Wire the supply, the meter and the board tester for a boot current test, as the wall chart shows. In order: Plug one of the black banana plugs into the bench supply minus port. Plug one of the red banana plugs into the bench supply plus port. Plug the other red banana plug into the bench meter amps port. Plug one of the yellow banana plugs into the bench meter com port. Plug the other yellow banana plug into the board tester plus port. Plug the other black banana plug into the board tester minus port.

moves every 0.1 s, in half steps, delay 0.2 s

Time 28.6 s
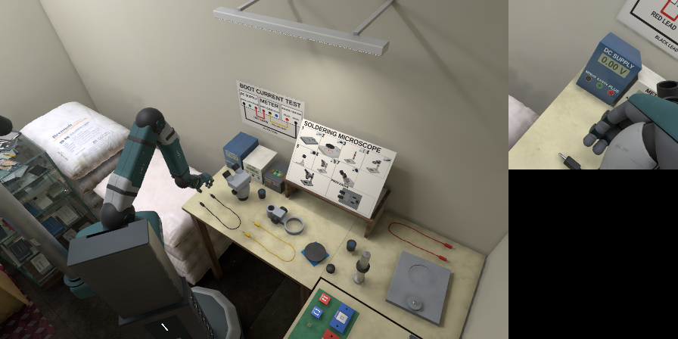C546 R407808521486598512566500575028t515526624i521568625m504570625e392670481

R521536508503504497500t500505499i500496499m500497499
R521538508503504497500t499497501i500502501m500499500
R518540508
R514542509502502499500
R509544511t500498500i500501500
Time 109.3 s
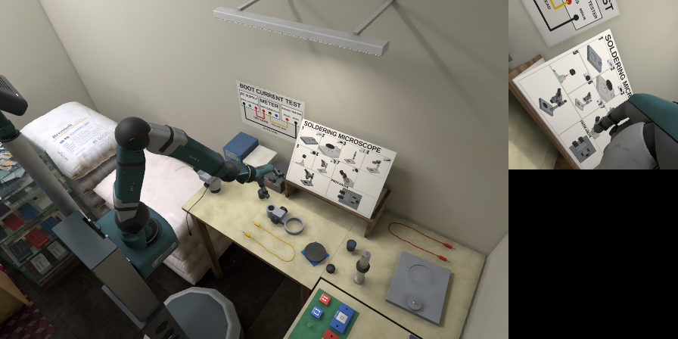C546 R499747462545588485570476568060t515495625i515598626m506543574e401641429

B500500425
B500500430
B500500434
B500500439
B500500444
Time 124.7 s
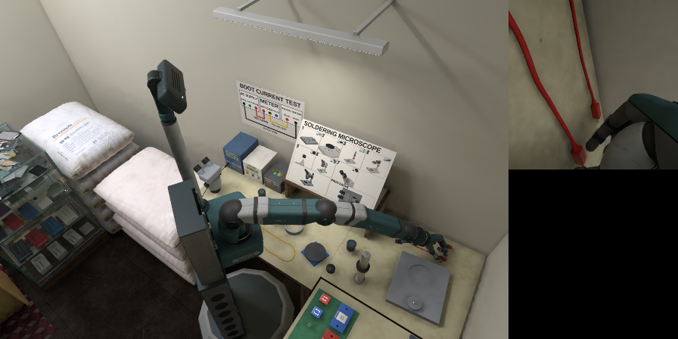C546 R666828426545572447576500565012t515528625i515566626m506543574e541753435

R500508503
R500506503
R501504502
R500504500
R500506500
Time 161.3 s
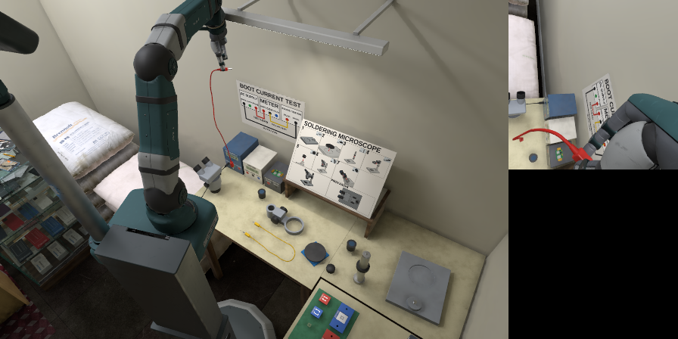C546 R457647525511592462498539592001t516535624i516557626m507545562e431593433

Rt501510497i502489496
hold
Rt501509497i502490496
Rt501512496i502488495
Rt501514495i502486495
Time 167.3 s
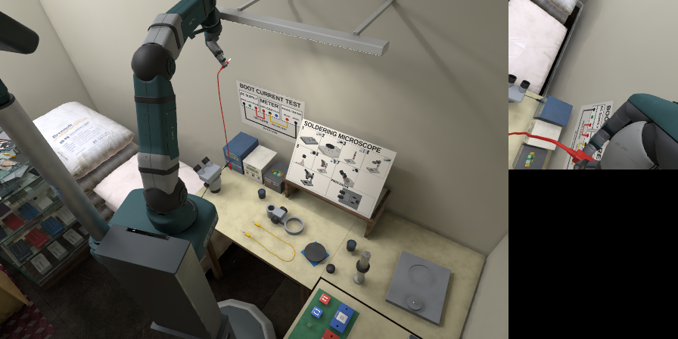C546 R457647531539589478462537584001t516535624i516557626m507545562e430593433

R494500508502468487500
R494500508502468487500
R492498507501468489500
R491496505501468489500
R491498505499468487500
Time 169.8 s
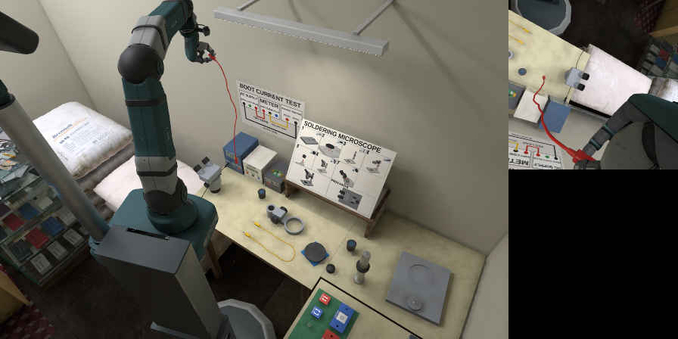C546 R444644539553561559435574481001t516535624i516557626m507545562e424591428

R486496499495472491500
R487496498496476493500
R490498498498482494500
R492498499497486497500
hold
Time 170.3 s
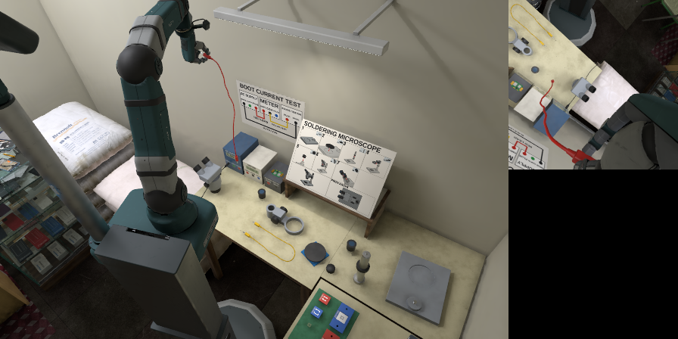C546 R439643539541560568449577463001t516535625i516557626m507545562e424591428

R498500501499498498500
hold
R502500499500500500500
hold
R500500500
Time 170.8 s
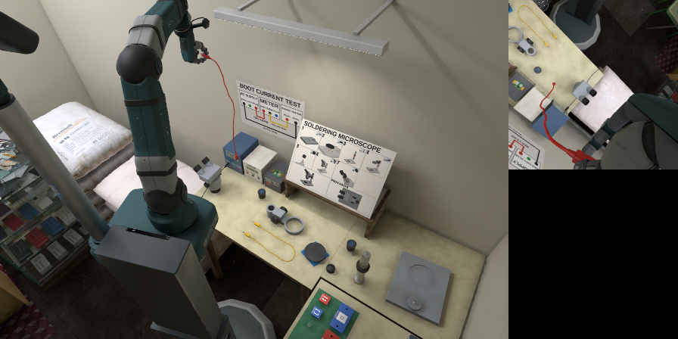C546 R438643540539561569452578459001t516535625i516557626m507545562e423591429

R500508500e500510500
R500522500e500522500
R500534500e500536500
R500542500e500542500
R500552500e500544500
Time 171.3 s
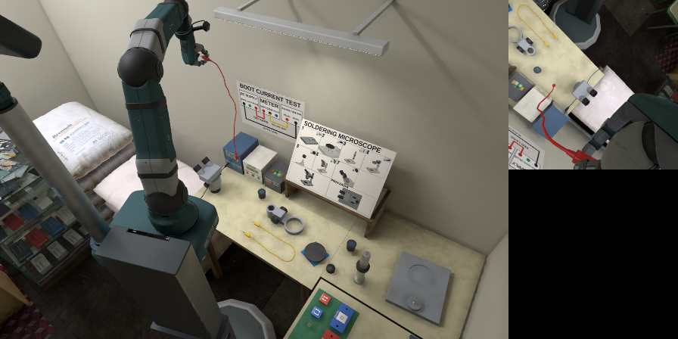C546 R438646540539561569451578460001t516535625i516557626m507545562e423593428

R502552499e500542500
R502546499e500542500
R502542499e500542500
R500542500e500542500
R500542500e500542500
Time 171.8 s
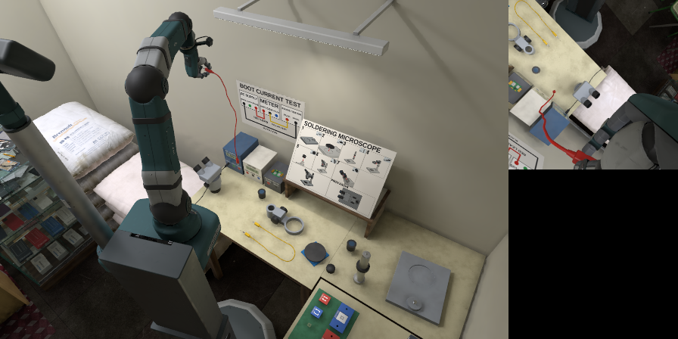C546 R438659540539561569451578460001t516535625i516557626m507545562e423604428

R500540500e500542500
R500540500e500542500
R500540500e500542500
R500542500e500542500
R500542500e500542500
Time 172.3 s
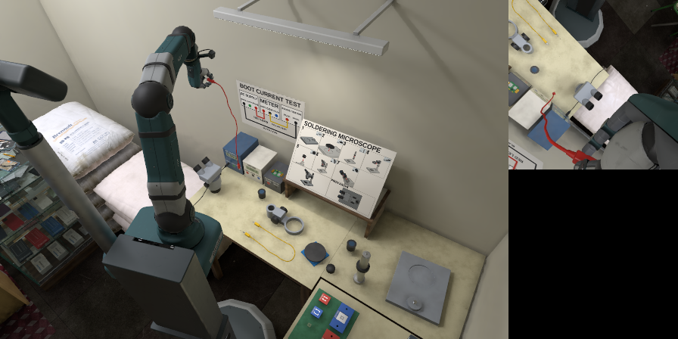C546 R438670540539561569451578460001t516535625i516557626m507545562e423615428

R502542499e500542500
R502540499e500542500
R500540500e500542500
R500540500e500542500
R500536500e500542500
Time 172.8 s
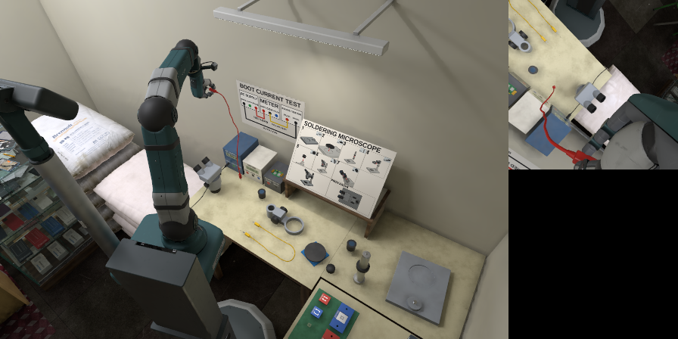C546 R438681539539561569451578460001t516535625i516557626m507545562e423626428

R502526499e500540500
R502514499
hold
R501500502
hold
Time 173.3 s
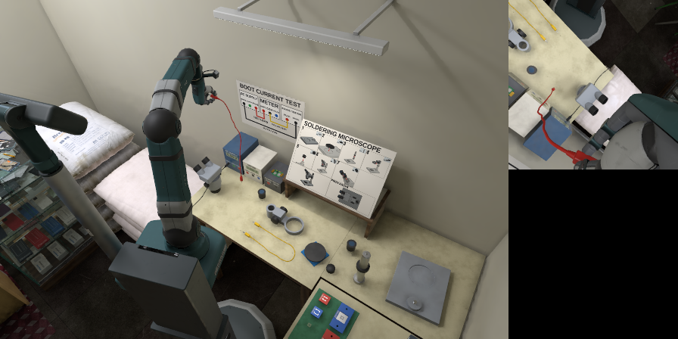C546 R438688539539561569452578460001t515535625i516557626m507545562e423636428

hold
hold
hold
hold
hold
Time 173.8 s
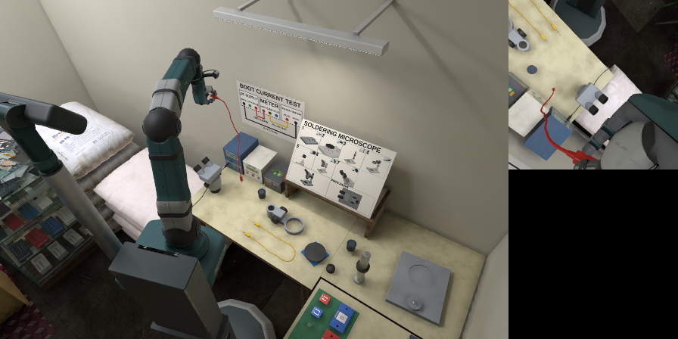C546 R438688540539561569452578460001t515535625i516557626m507545562e423635429

hold
hold
hold
hold
hold
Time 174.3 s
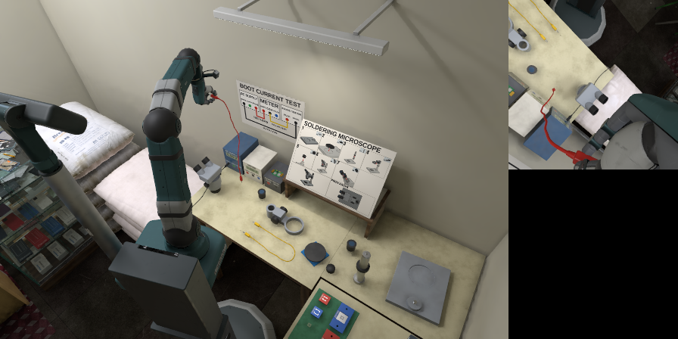C546 R438688540539561569452578460001t515535625i516557626m507545562e423635429

hold
hold
hold
hold
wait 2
Rt501510497
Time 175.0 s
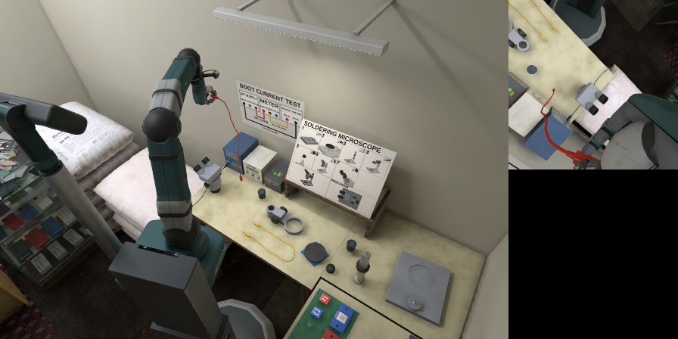C546 R438688540539561569452578460001t515535625i516557626m507545562e423635429

hold
hold
hold
hold
hold
hold
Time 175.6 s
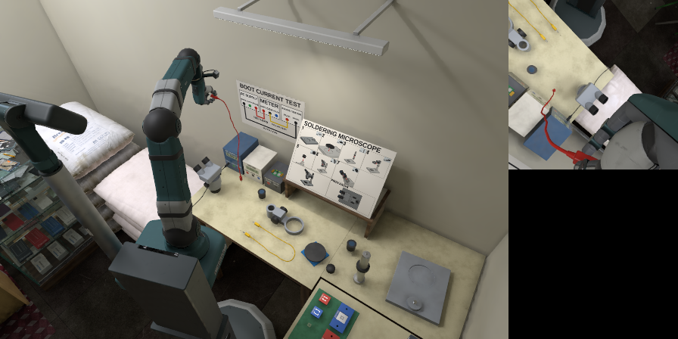C546 R438688540539561569452578460001t515535625i516557626m507545562e423635429

hold
hold
hold
hold
hold
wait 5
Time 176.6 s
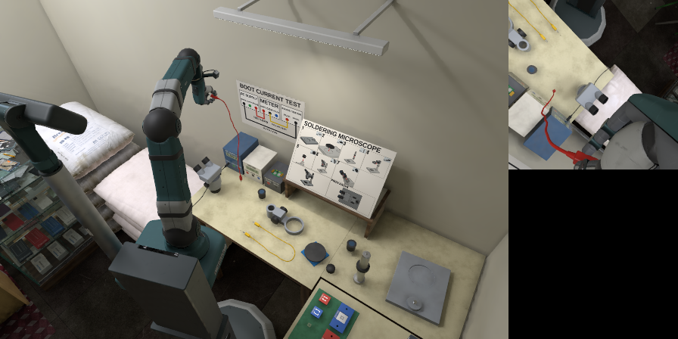C546 R438688540539561569452578460001t515535625i516557626m507545562e423635429

hold
hold
hold
hold
hold
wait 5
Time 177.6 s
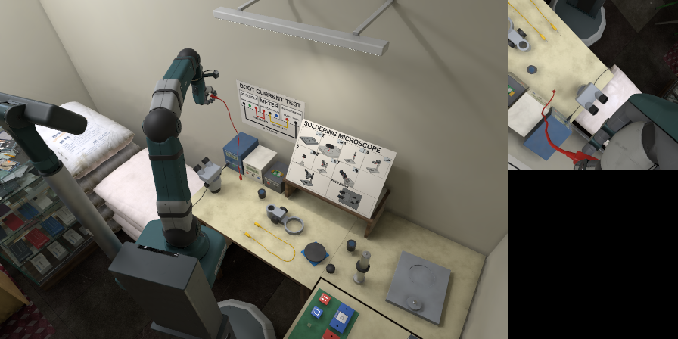C546 R438688540539561569452578460001t515535625i516557626m507545562e423635429

R496502498
R492504499500498500500
R487508498497496500500
R486514496497496500500
R483520493497494500500
R484524490496494498500
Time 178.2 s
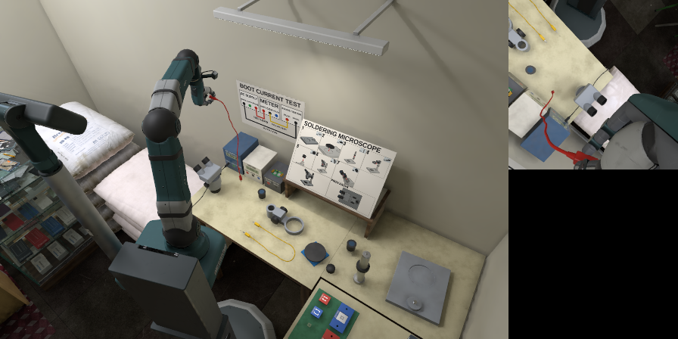C546 R436689539538561569452577458001t515535625i516557626m507545562e423635429

R486528491496494498500
R489530491497496500500t502510497i501491497
R498530489
R505528485
R512526484
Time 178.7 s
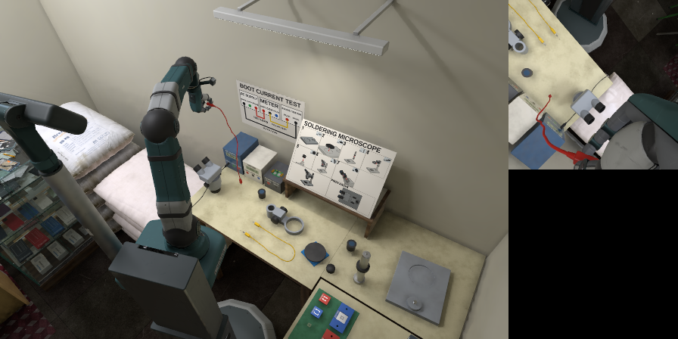C546 R433696537535563569455576454001t516535625i516557626m507545562e422635428

R517524483499500498500
R520522480497502500500
R521518479497504500500
R523516480
R521518482497502500500
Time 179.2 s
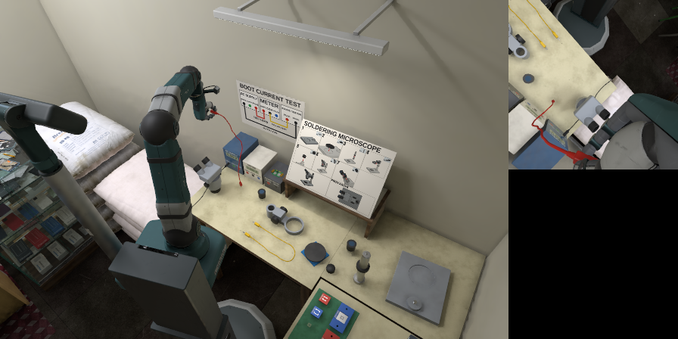C546 R437703532536563568455576454001t516535625i516557626m507545562e423634425

R520520483497504500500
R521522484
R521522484499502498500
R521524484499502498500
R521524484
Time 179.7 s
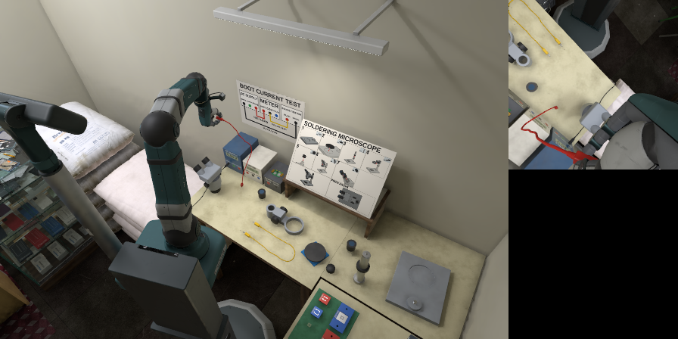C546 R442708528538564567454576454001t516535625i516557626m507545562e424633423

R521524484499504498500
R520524483
R520524483497504500500
R520524483
R521524484
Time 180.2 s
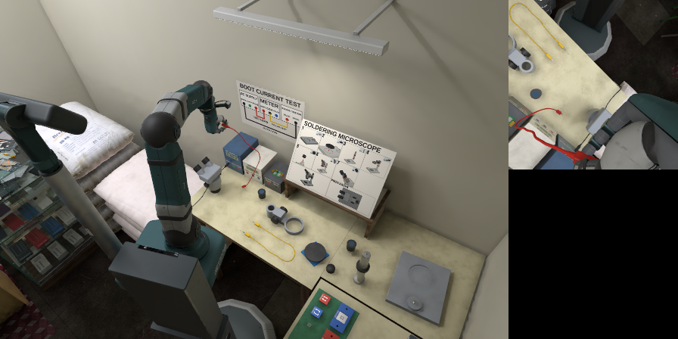C546 R447715524540565565453575454001t516535625i516557626m507545562e425633421

R520524483499502498500
R518524481
R517524480497502500500
R517524483497502500500
R518524484497502500500
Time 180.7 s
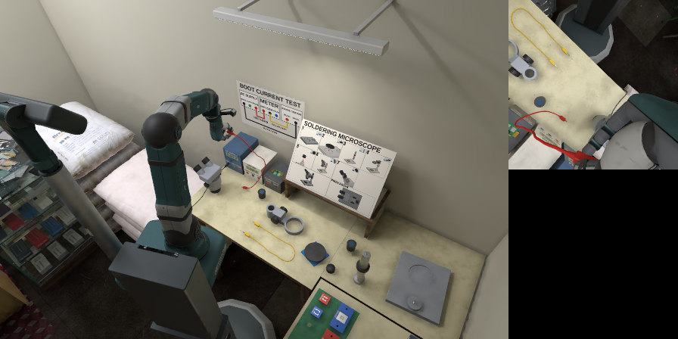C546 R452721519541565563453575454001t516535625i516557626m507545562e426633420

R517524483497502500500
R514522483
R511518485500502500500
R506514489
R505508493
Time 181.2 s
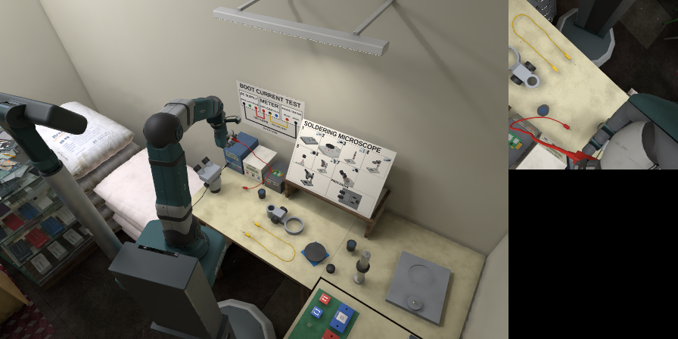C546 R456727515542567561452574453001t516535625i516557626m507545562e427633420

Rt500510497
R503502497
hold
R500500500498500501500
hold
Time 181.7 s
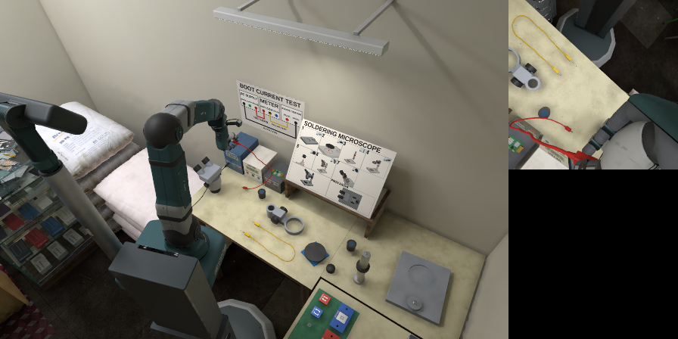C546 R457729513543566561452574453001t516535624i516557626m507545562e427633420

hold
R500500500500500500500
hold
hold
hold
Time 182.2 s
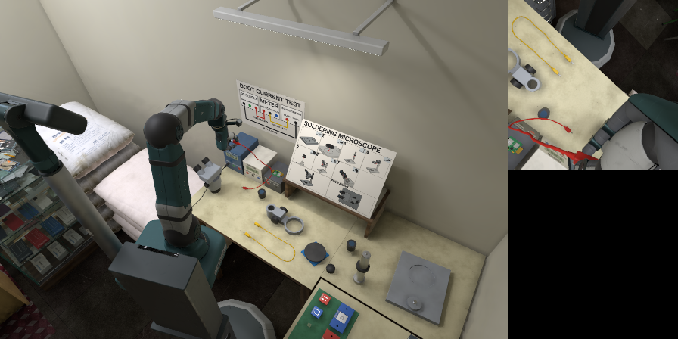C546 R457729513543567561451574453001t516535624i516557626m507545562e427633420

hold
hold
hold
hold
hold
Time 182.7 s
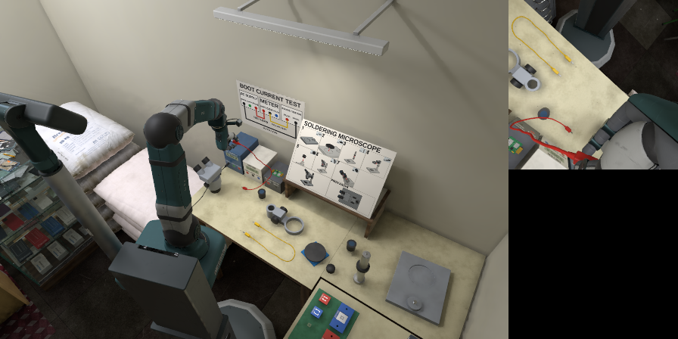C546 R457729513543567561451574453001t516535624i516557626m507545562e427633420

hold
hold
hold
R500500494
R501500489
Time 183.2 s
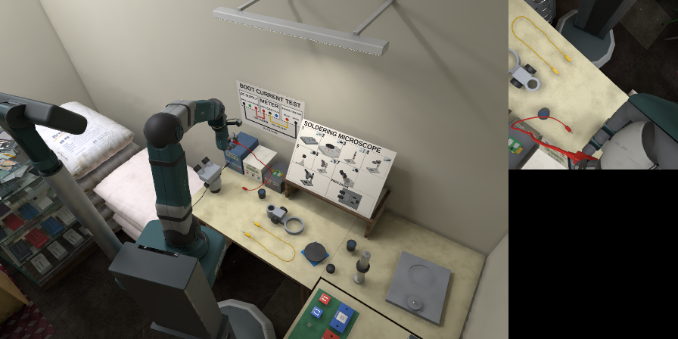C546 R457729513543567561451574453001t516535624i516557626m507545562e427633420

R500500482
R500502476
R498506470497500500500
R497506466497498500500
R494508463
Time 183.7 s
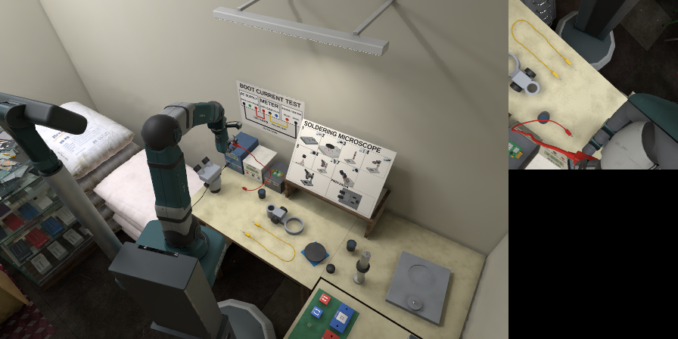C546 R457729509543567561452574453001t516535624i516557626m507545562e426632418

R490508464497498500500
R487510466497496500500
R482514470497494500500
R481520472
R479522473498496501500
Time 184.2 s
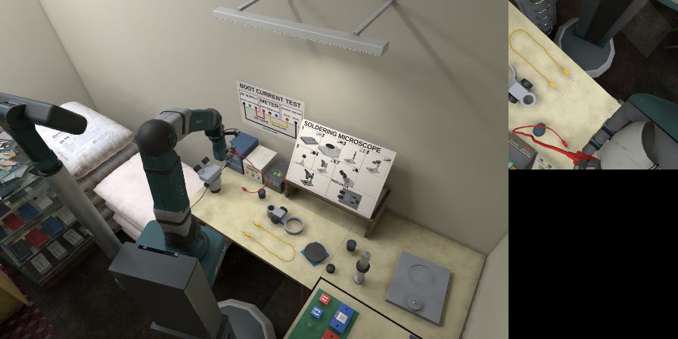C546 R454732500541568561453573450001t516535624i516557626m507545562e425631411

R480524475500496500500
R482526476500496500500
R483528478498496501500
R484528479497494500500
R484530479
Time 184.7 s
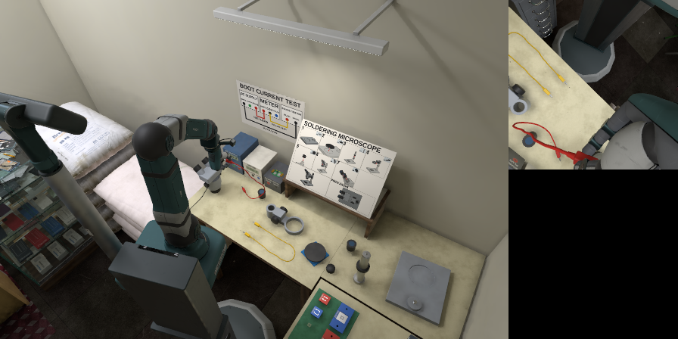C546 R449738493539568562455572448001t516535624i516557626m507545562e423631407

R483530480500496500500
R483530480498496501500
R483530480498494501500
R483530483498494501500
R481530485498494501500
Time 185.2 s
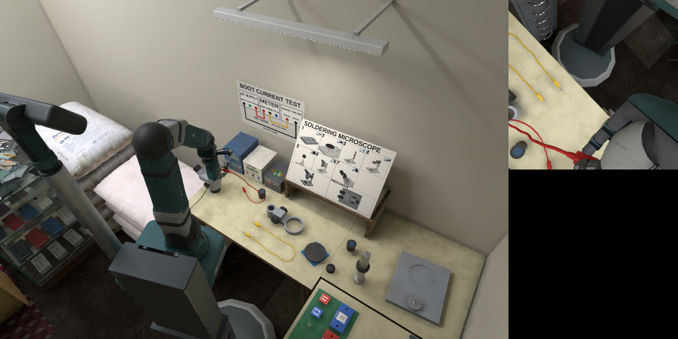C546 R445746488536569562457572445001t516535624i516557626m507545562e423631408

R481532487498494501500
R480532489498494501500
R479532492498492501500
R479532494498492501500
R478532496498492501500
